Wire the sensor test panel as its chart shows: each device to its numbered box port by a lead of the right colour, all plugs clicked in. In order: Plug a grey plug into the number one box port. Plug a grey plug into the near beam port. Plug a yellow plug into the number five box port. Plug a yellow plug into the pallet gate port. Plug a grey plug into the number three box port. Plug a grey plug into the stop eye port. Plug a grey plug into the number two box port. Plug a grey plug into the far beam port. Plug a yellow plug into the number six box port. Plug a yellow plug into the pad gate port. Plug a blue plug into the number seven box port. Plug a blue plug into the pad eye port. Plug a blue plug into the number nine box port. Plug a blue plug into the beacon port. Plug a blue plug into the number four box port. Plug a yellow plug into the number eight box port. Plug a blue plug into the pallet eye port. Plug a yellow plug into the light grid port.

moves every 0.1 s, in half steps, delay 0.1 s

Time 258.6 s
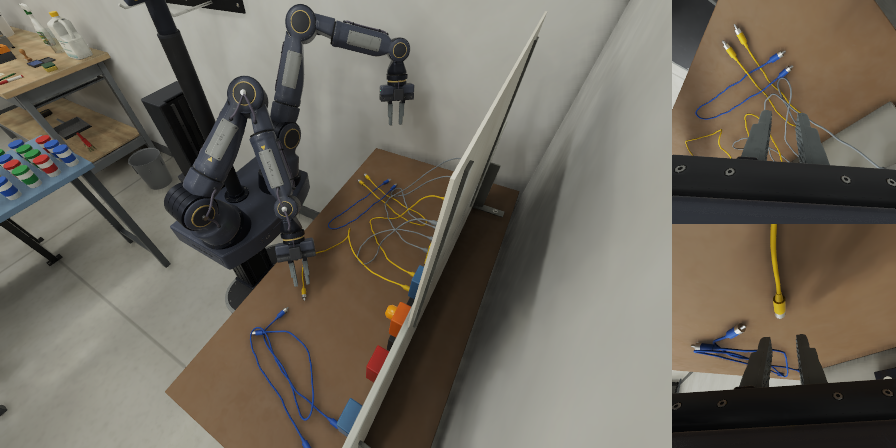C549 R464700363511577437598500518025e436596447 L546653497501595470600500504025e469576520

hold
R497516497498504499500
R496534494498508499500
R496542494500508500500
R496540494500506500500
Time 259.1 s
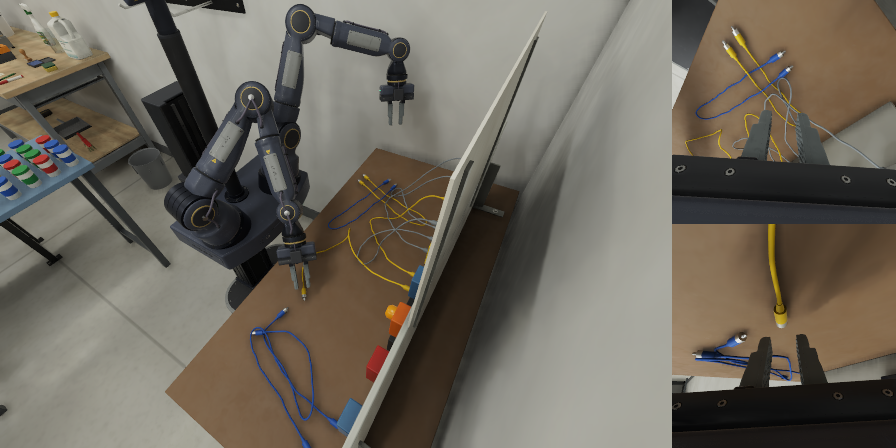C549 R464706362509576436599500513025e441603448 L546653497501595470600500504025e469576520

R497532497
R498522499
R497512501
R498506499
hold
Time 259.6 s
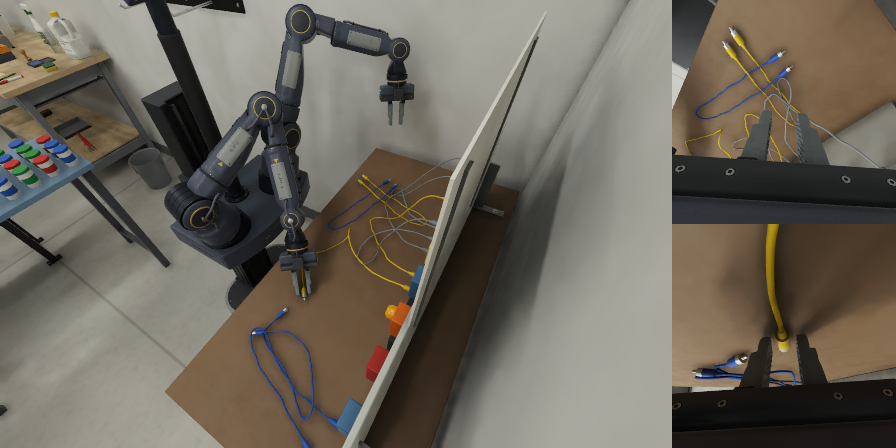C549 R464712362508576436599500512025e445608449 L546653497501595470600500504025e469576520

hold
R496498500500500500475
hold
R498500499
hold
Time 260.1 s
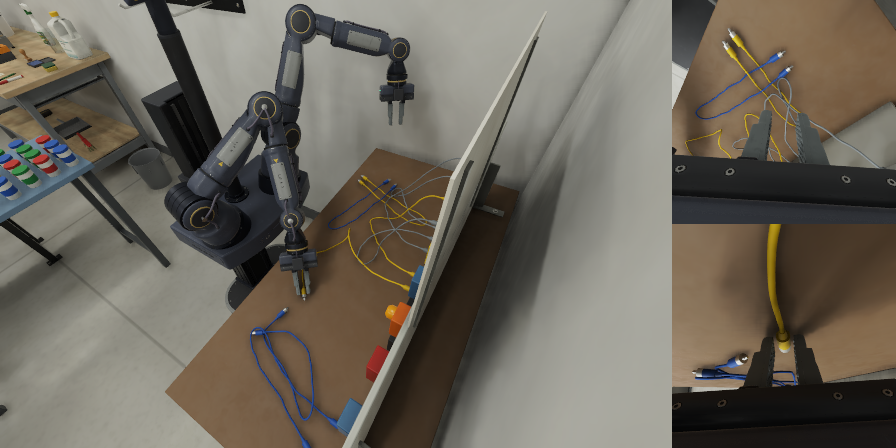C549 R464712362508576436599500512013e445608449 L545653497501595470600500504025e469576520

hold
hold
hold
R498500499
hold
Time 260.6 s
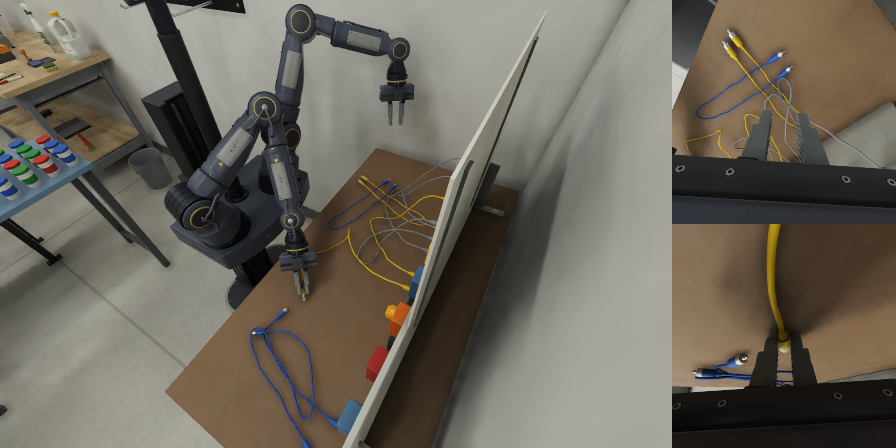C549 R464712362508576436599500512013e445608449 L546653497501595470600500504025e469576520

hold
hold
hold
Re500494494
hold
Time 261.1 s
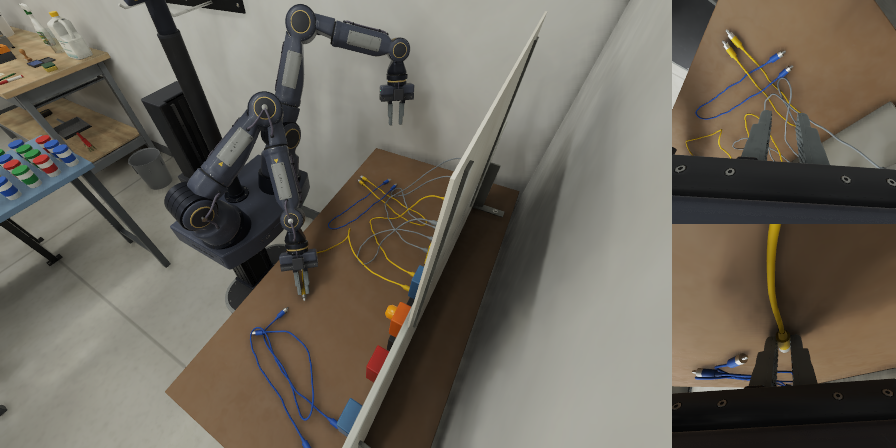C549 R464712362508576436599500512013e445608448 L546653497501595470600500504025e469576520

Re503490488
Re504488484
Re504488486
Re504490486
Re504488484
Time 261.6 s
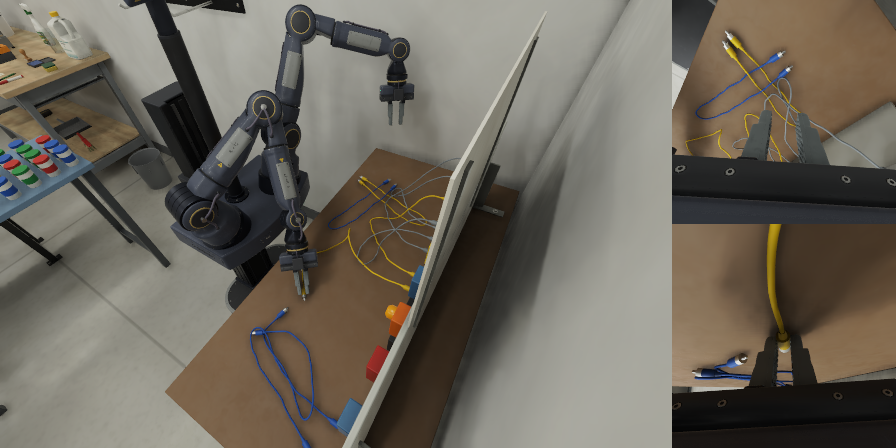C549 R464712362508576436599500512013e445605445 L546653497501595470600500504025e469576520

Re504488484
Re505486483
Re505484478
Re505482472
Re507478466
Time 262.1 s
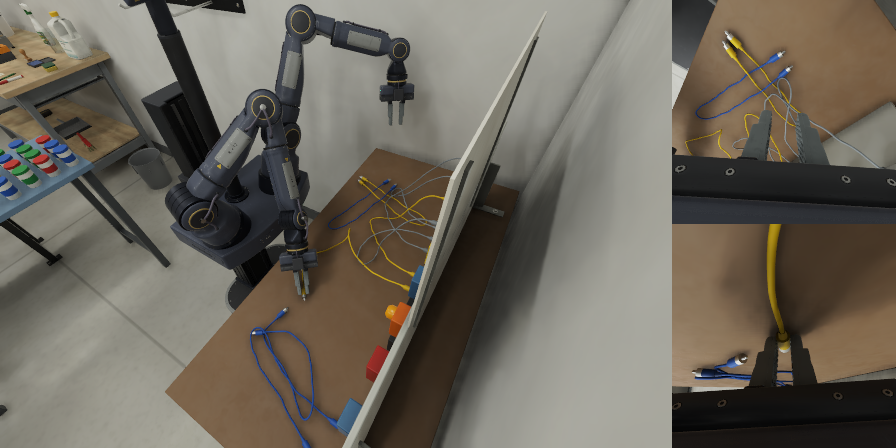C549 R464712362508576436599500512013e447601440 L546653497501595470600500504025e469577520

Re509474456
Re510470444
Re510466428
R496486498e499460430
R496466498e479452446
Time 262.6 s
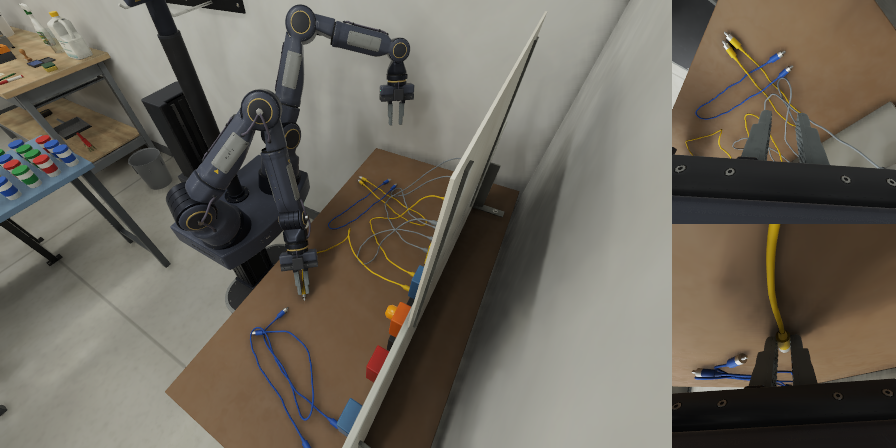C549 R464711362508576436599500512013e448593425 L546653497501595470600500504025e469576520

R498440499500498500500e452436450
R496416498500496500500e425420441
R495402496500490500500e400414433
R496396494498484499500e385422428
R495394491498482499500e374436424
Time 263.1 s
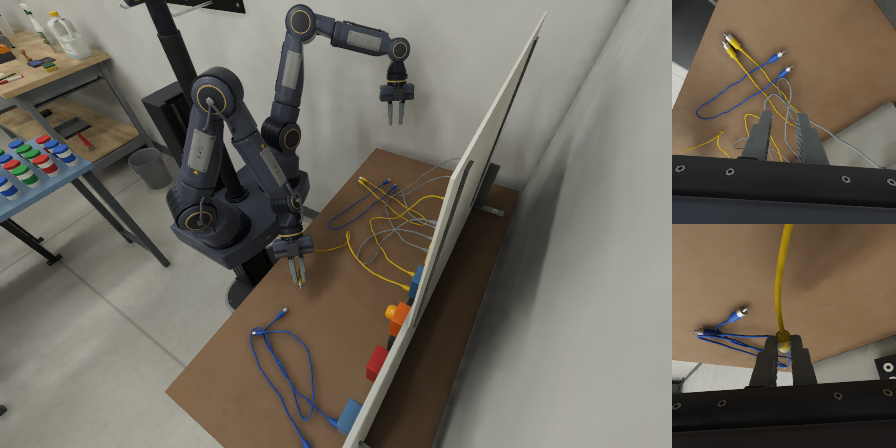C549 R464688361513576437598500520013e425572407 L545653497501595470600500503025e469576520

R496390490500480500500
R493394491499480502500
R495392491497480501500
R495390491498480499500
R495392491498480499500
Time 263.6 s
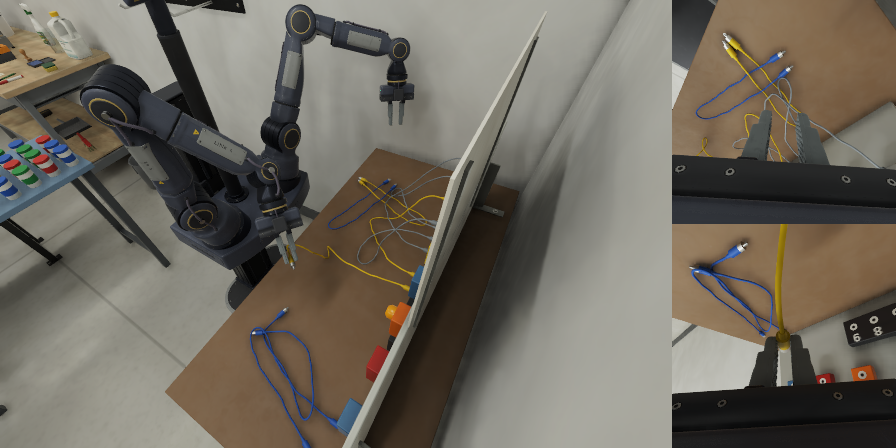C549 R463658359525576441592499539013e387565383 L546653497501595470600500503025e469577520

R495392491497480501500
R495394491497480501500
R497390492500478500500
R497394492500480500500
R505400478498476499500
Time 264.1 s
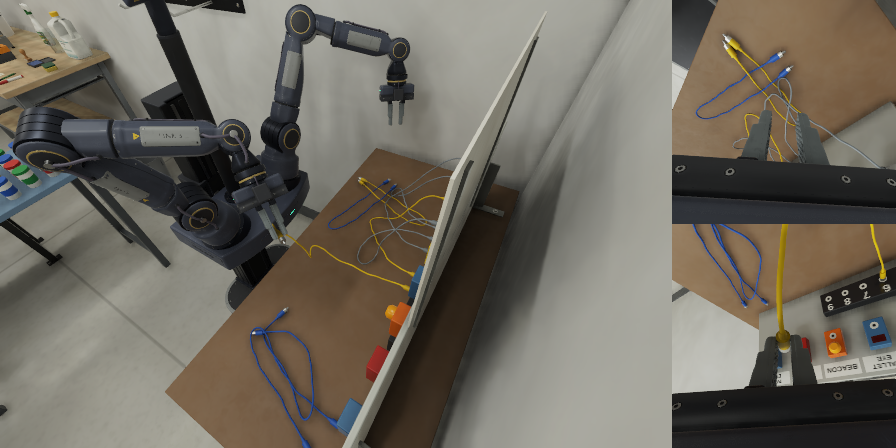C549 R462626356538576448581500558013e366574365 L545653497501595470600500503025e469576520

R517422459498472499500
R531468441498474499500
R539524432498480499500
R544560430498484499500
R543572433500486500500
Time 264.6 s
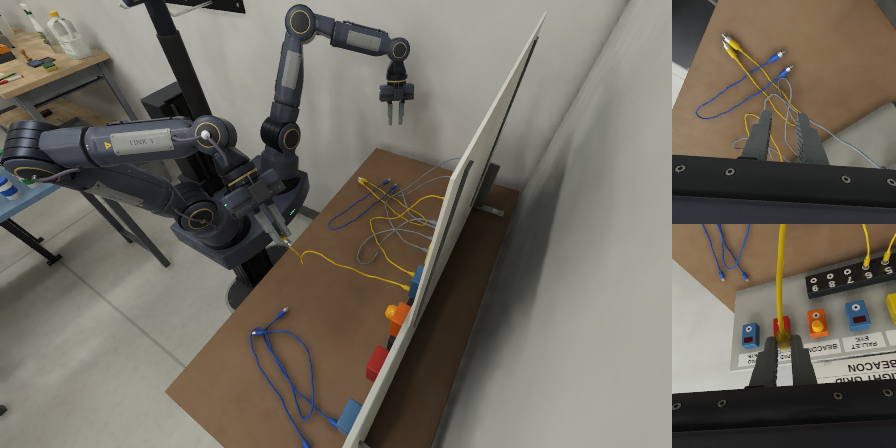C549 R471626341547576455569500573013e365574365 L545652497501595470600500504025e469576520

R541572437500488500500
R539572436501488498500
R540572434501488498500
R538568434499488497500
R538568434498490499500e612498505
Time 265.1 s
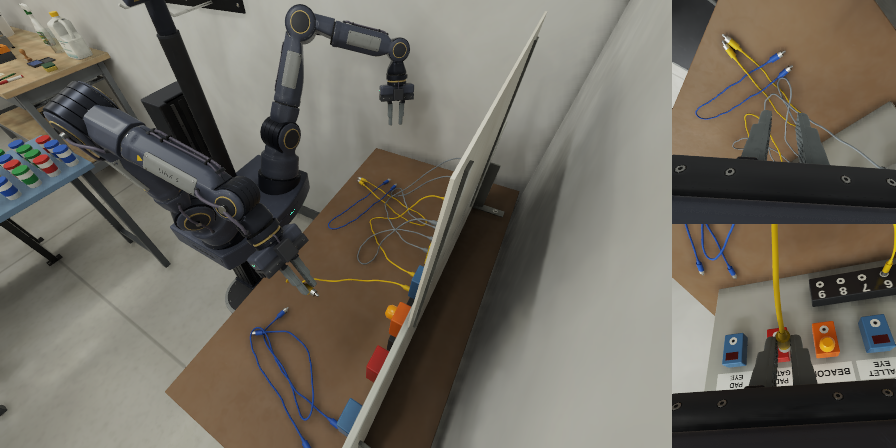C549 R483647321552576462559500581013e389566378 L546653497501595470600500504025e469576520

R538570434498490499500e601514475
R539568436501490498500e582526449
R539562438501490498500
R543546449
R547528461500498500500
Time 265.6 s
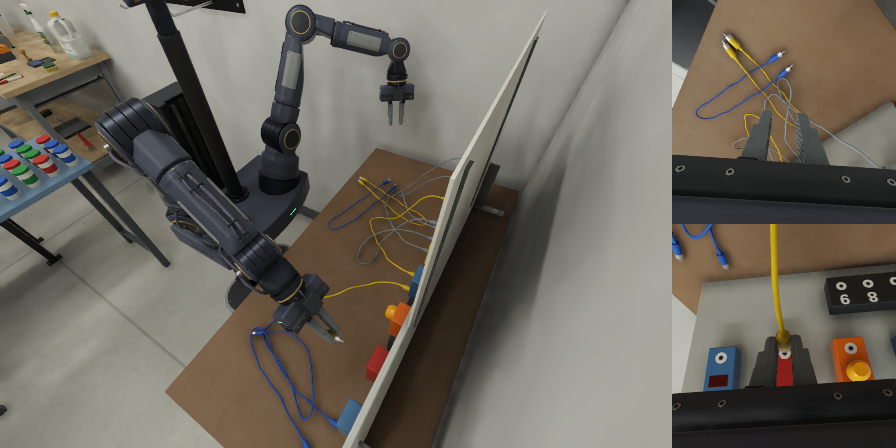C549 R494661306555576466553500585013e410572366 L545652497501595470600500504025e469576520

R545514471
R537506479
R523502486501500498500
hold
hold
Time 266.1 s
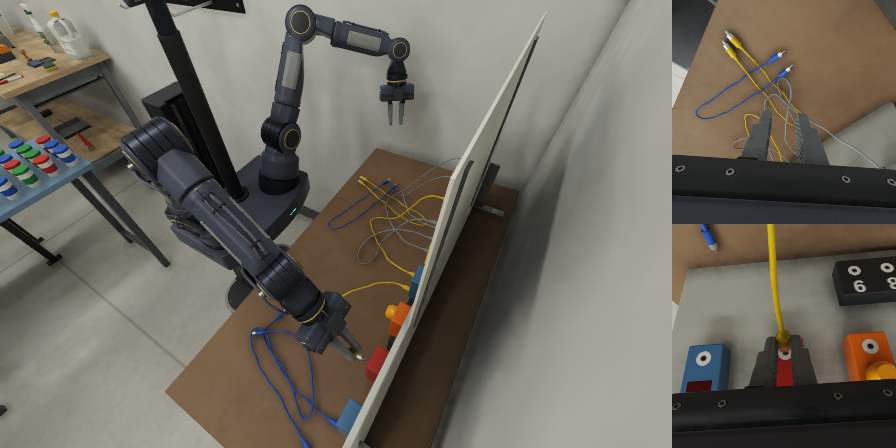C549 R502663301556576466552500585013e418577362 L545653497501595470600500504025e469576520

hold
hold
R503498497
R511498494
R512500492500498500500
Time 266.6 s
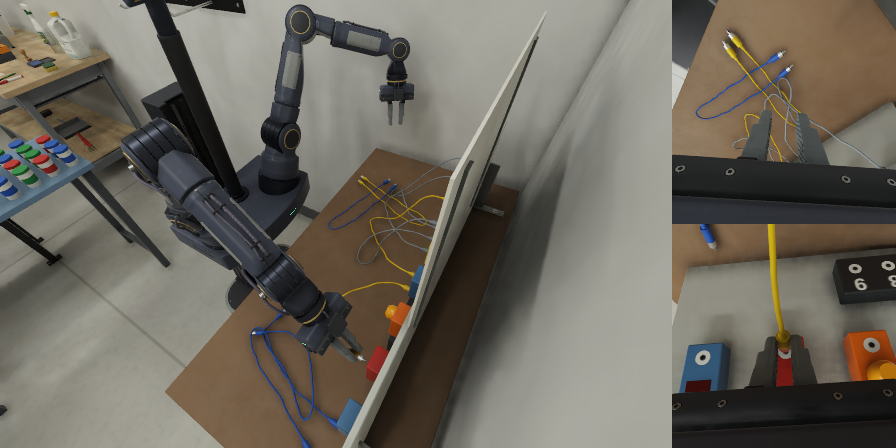C549 R504663300556576466552500585013e419577362 L545653497501595470600500504025e469576520

R512500492
R512498492
R515498491
R517498490
R521498487
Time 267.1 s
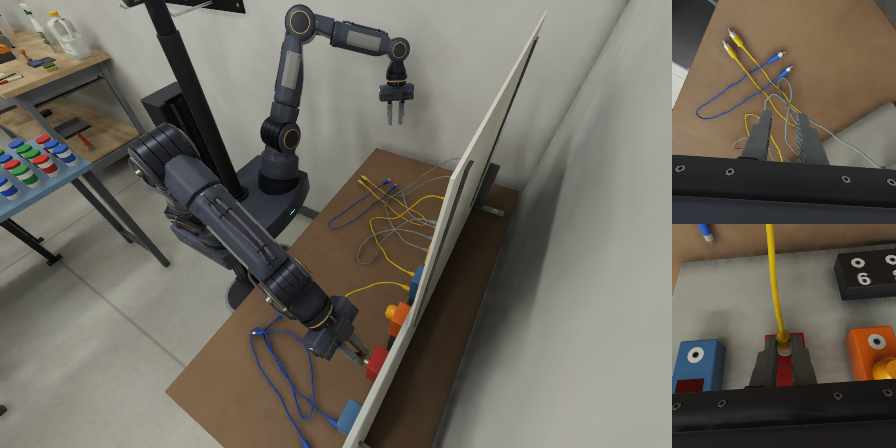C549 R507664298555577467552500586013e422579360 L545652497501595470600500503025e469577520

hold
hold
R506496496
R501496498
R497496501
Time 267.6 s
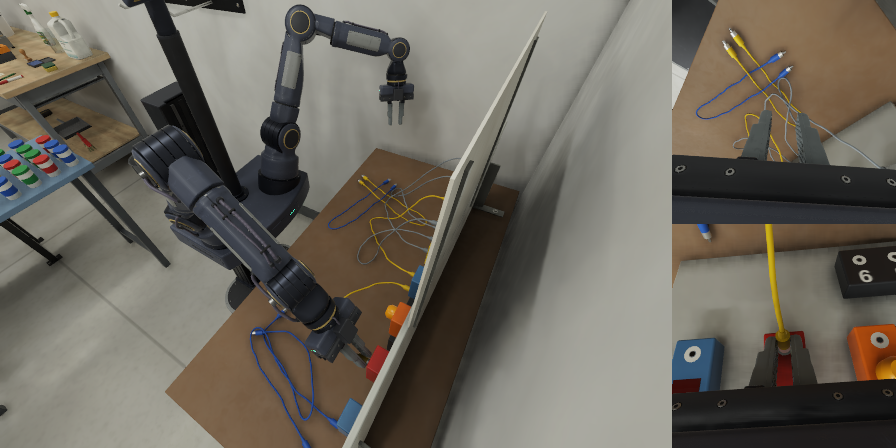C549 R507664298555577467552500586013e422580360 L545653497501595470600500504025e469577520

R494496504
R494496504
R494496504
hold
hold
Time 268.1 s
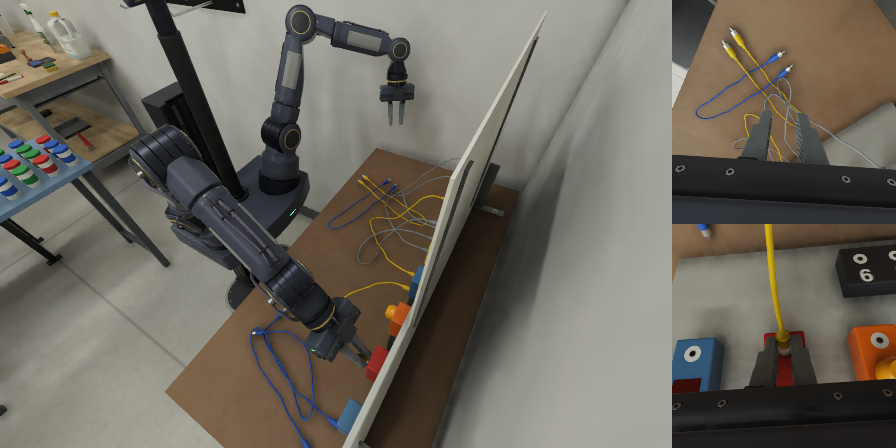C549 R507664298556576466552500586013e421579360 L546653497501595470600500504025e469576520

hold
hold
hold
R492496503500500500500
hold
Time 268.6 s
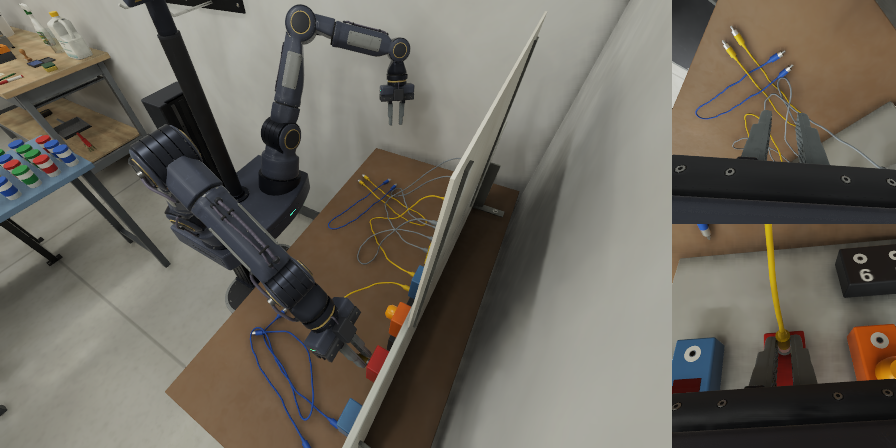C549 R507664298556575466552500586013e421579360 L546653497501595470600500504025e469576520

hold
R492496503500500500512
hold
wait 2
R495498502
hold
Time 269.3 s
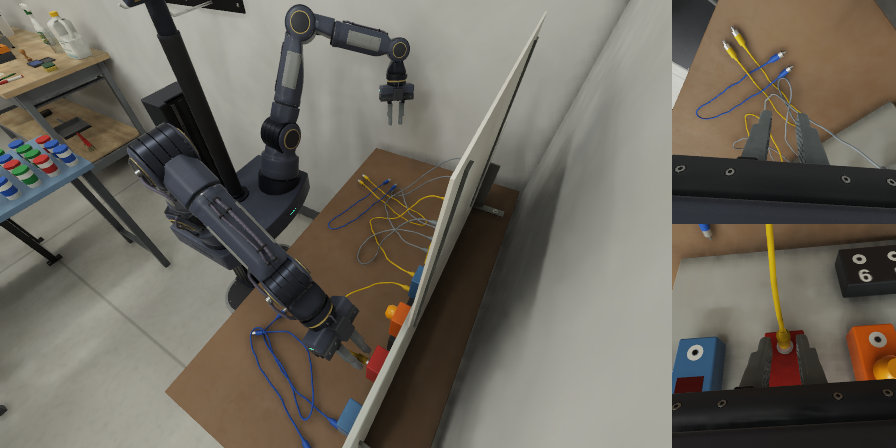C549 R506663298556575466552500586025e421579360 L545652497501595470600500504025e469576520

hold
R495490502
R489474506
R469462517
R442458535
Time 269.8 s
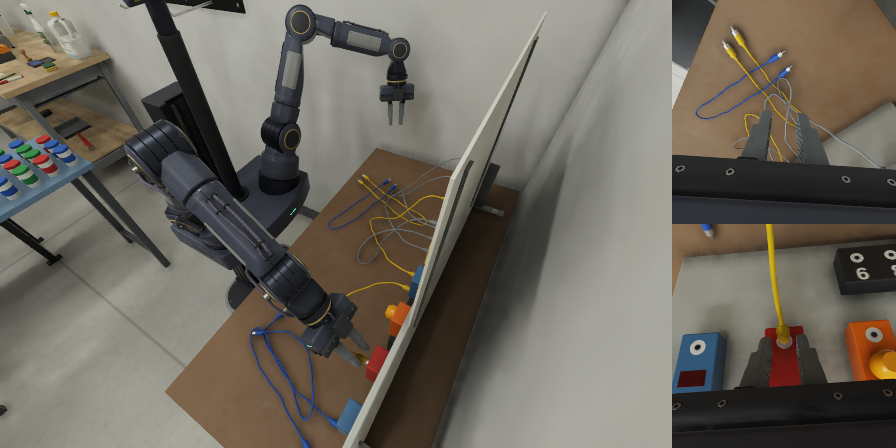C549 R504659300556576466552500586025e417576363 L546653497501595470600500504025e469576520

R424480527504500506500
R417512502510500517500
R425544473515498526500
R440562451518498529491
R450570443518496529500
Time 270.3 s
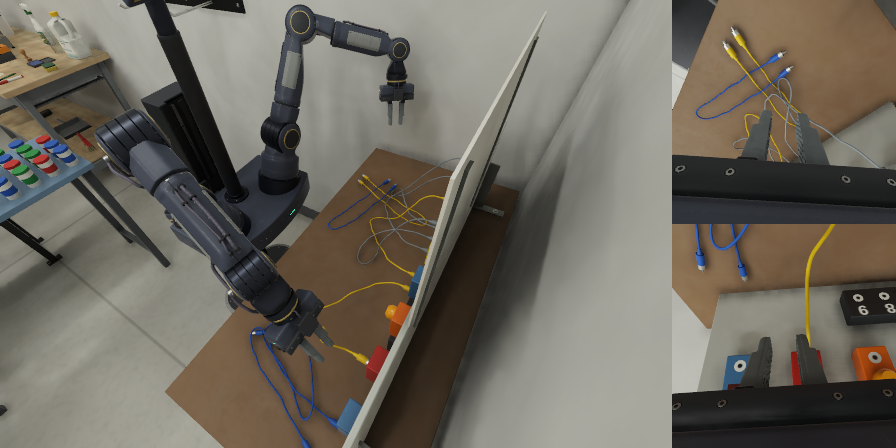C549 R484664298543587475551500586025e411575361 L545653497501595470600500504025e469577520

R452572439517496531500
R451570441517498531500
R452572443516498530500
R459572453512498524500
R470572464508498516500
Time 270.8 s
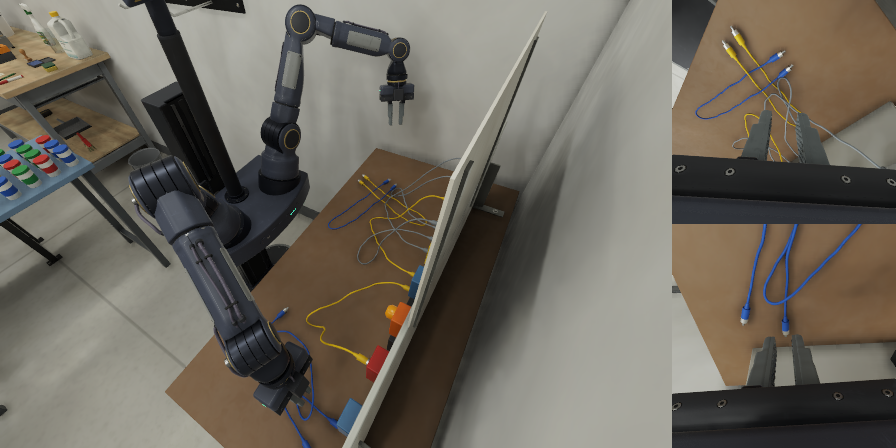C549 R472687282516598491548500588016e423590346 L545653497501595470600500504025e469576520

R481572477506500511500
R491568490e528540479
R496556498499500502500
R497542501
R498526499
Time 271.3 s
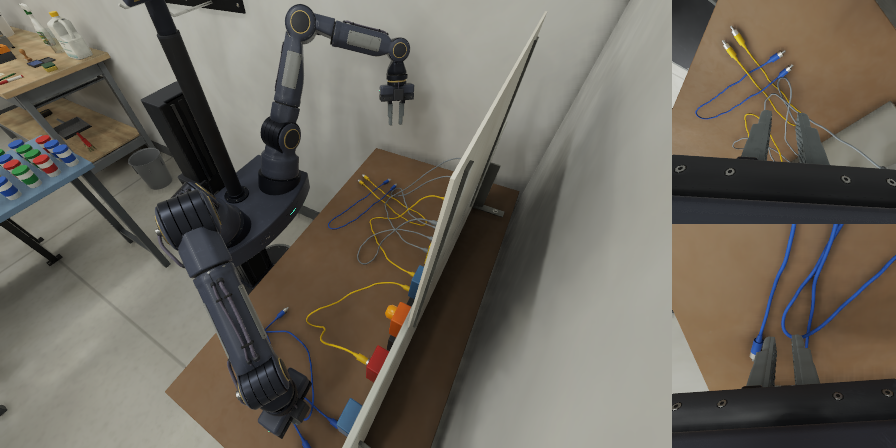C549 R470703280512599493548500588016e429600340 L545653497501595470600500504025e469576520

hold
hold
hold
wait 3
R499498502
hold
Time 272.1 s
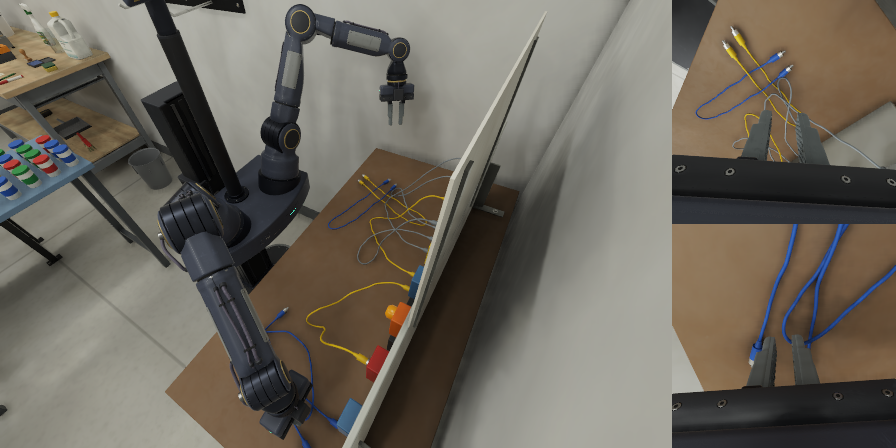C549 R470703280512599493548500588016e430601340 L545653497501595470600500504025e469576520

R500498500
hold
hold
R497504501500506500500
R497510501501512498500
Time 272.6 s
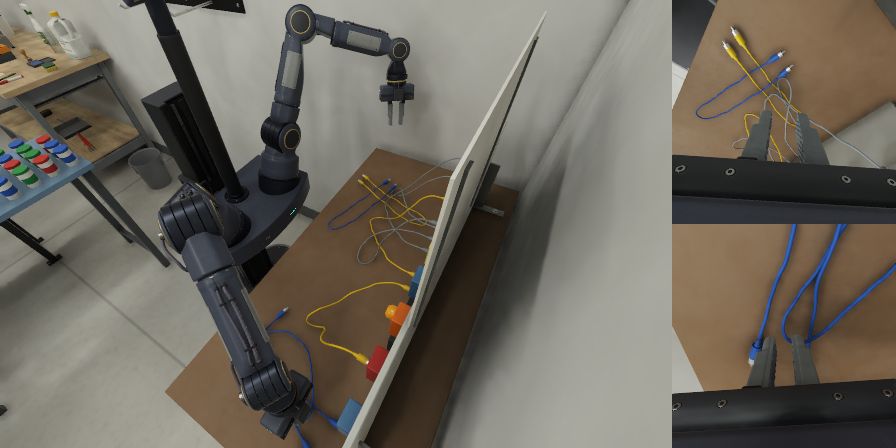C549 R470703279512599493549500587016e430601340 L545653497501595470600500504025e469576520

R497518501501518498500
R497522501500522500500
R497526501500522500500
R497528501502518501500
R497526501
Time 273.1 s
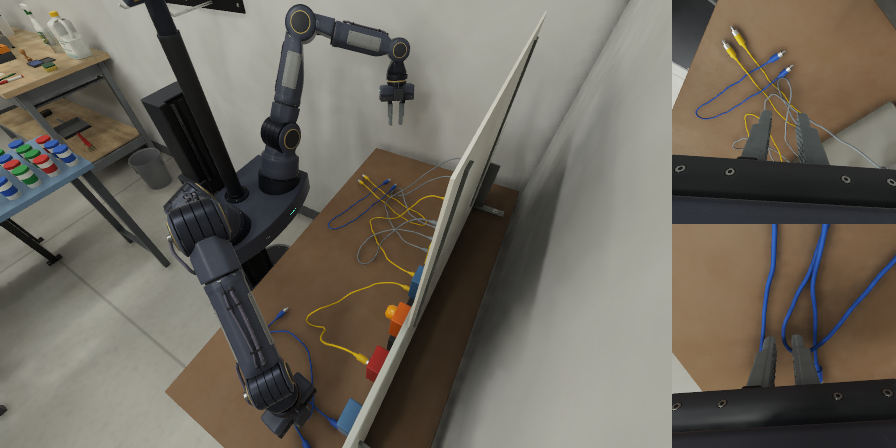C549 R470711280510599492565499576016e433605339 L545653497501595470600500504025e469576520

R497522501500502500500
R497512501
R499506502
hold
hold
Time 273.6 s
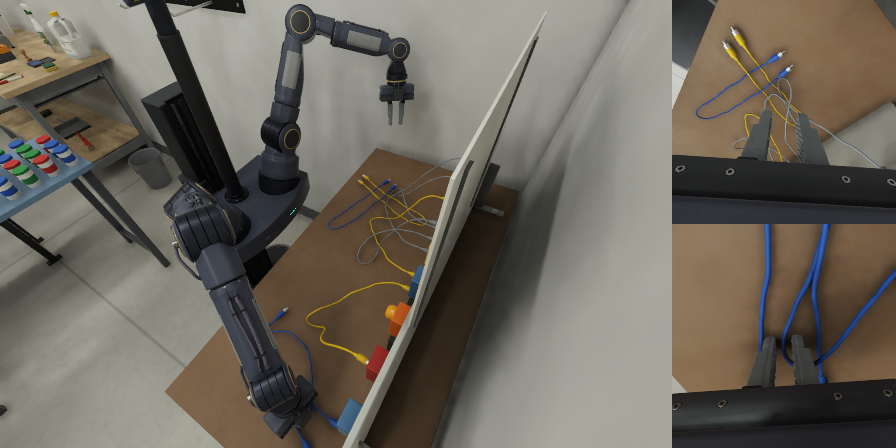C549 R470714280511599491565500576016e434607338 L545653497501595470600500504025e469576520

R498498499500500500484
hold
hold
hold
hold
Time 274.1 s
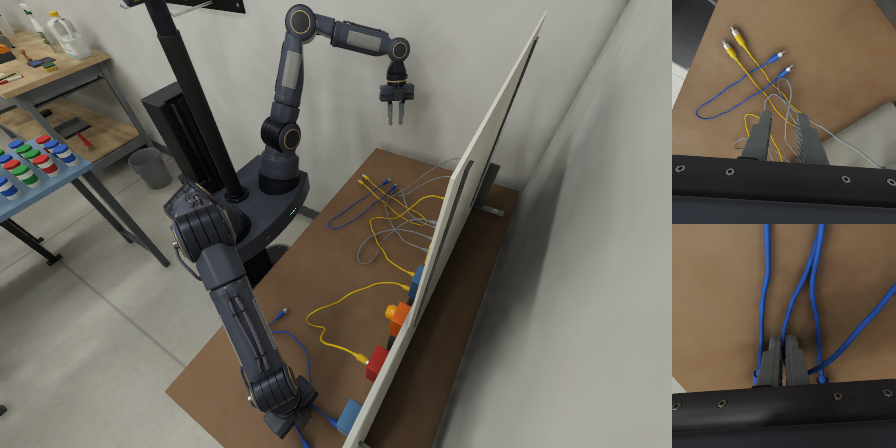C549 R470714280510599492565500576003e434607338 L545653497501595470600500504025e469576520

hold
hold
hold
R495480507499500497500
R490460513497500497500
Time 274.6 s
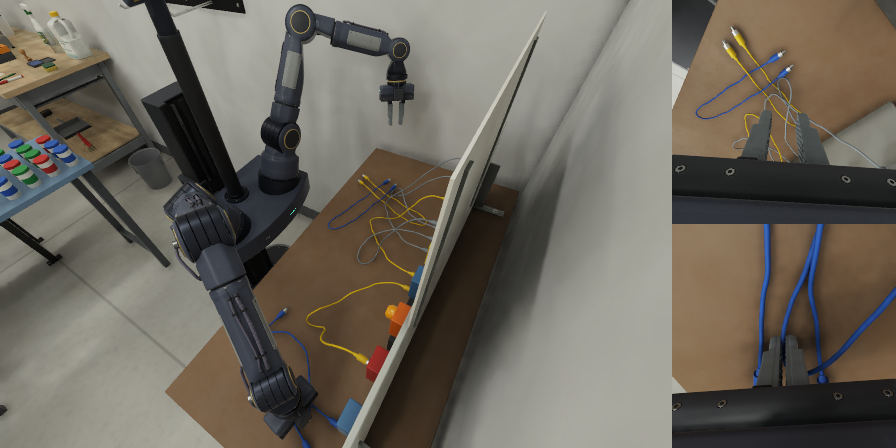C549 R469712280511599491565499576003e433605339 L546653496501595470600500504025e469576520

R483440525497500497500
R478426537497500497500
R473416545497500497500
R469414550497500497500
R467412553496500494500
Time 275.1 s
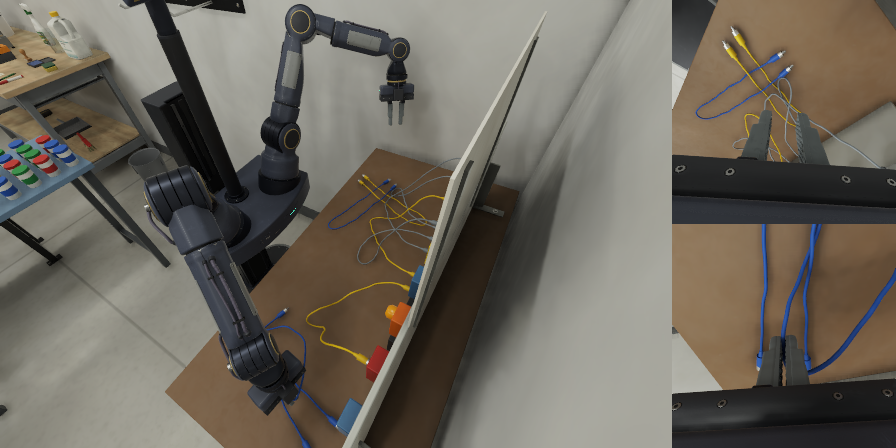C549 R464692290515598487565500576003e423586350 L545653497501595470600500504025e469576520

R467414553
R467418553497500497500
R468416552497500497500
R468416552497500497500
R469414550498500495500
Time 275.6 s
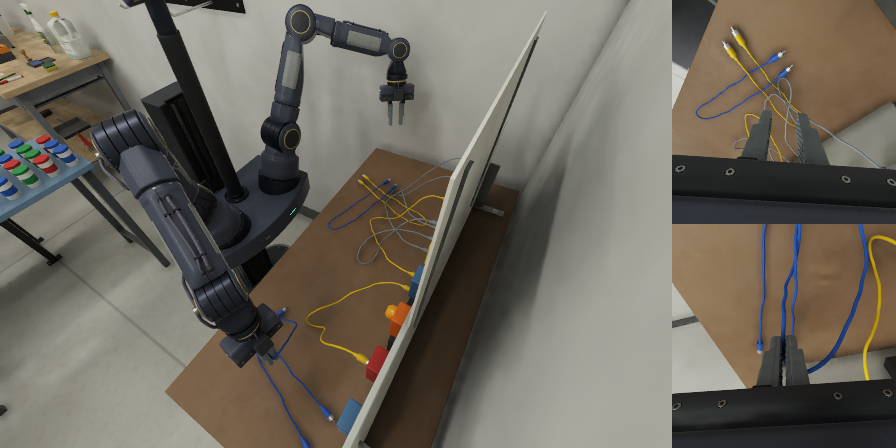C549 R455669305519597484565500576003e402571366 L545653497501595470600500504025e469576520

R470410546496500494500
R475408539495500496500
R481408531497500497500
R485412522497500497500
R491420511497500497500
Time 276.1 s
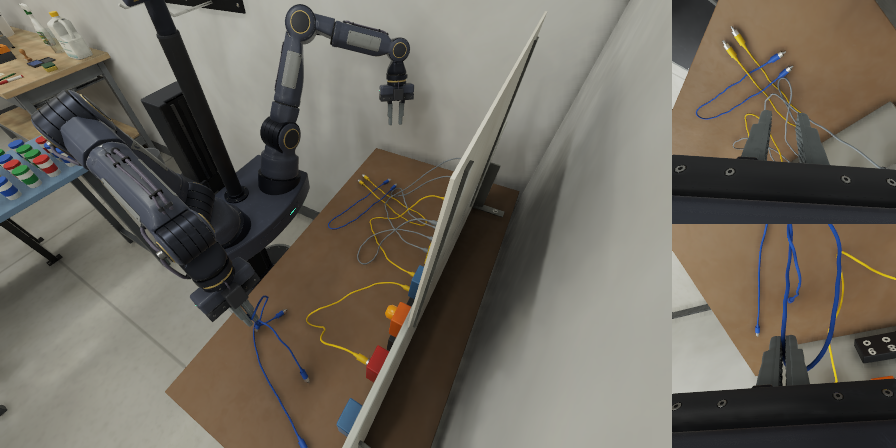C549 R449644315524595480565500576003e376569373 L545653497501595470600500504025e469576520

R493426506497500497500
R497432503497500497500
R499430502496500494500
R500424500496500494500
R498416499495500496500
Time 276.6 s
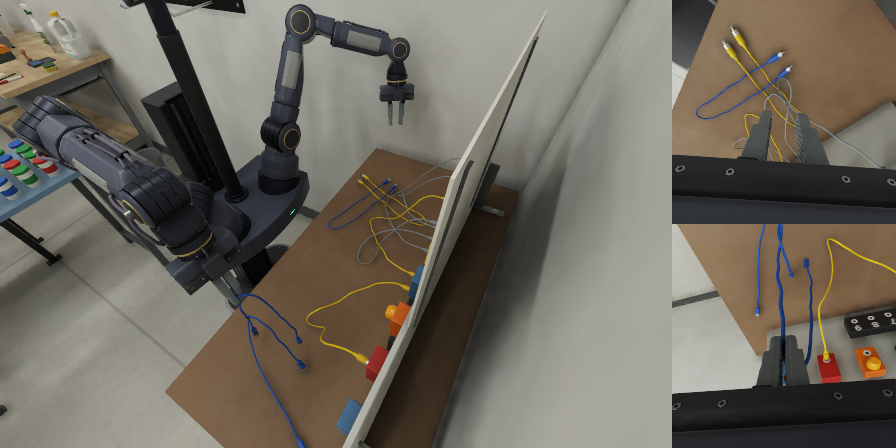C549 R449624315528593477565499576003e368570373 L545653497501595470600500504025e469576520

R498412499495500496500
R498416499497500497500
R498434499497500497500
R499464502497500497500
R497522501
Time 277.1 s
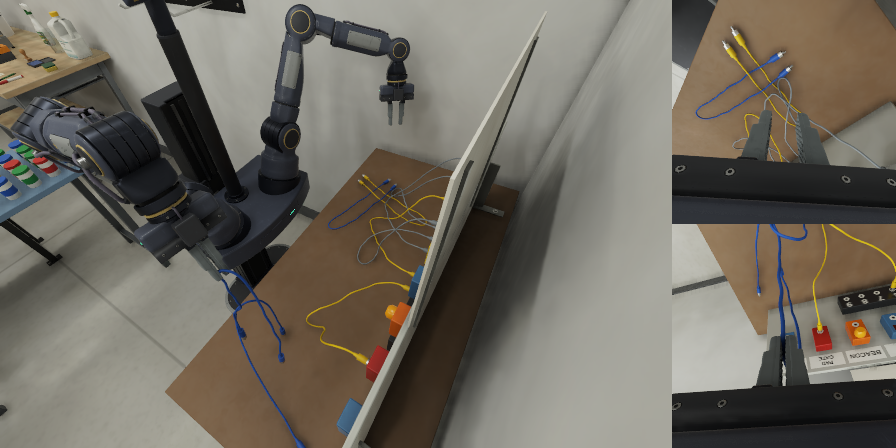C549 R449606316531591474565500576003e367571373 L545653497501595470600500504025e469576520

R498562499e483508495
R496512498
R497450501
R497488503
R499550502
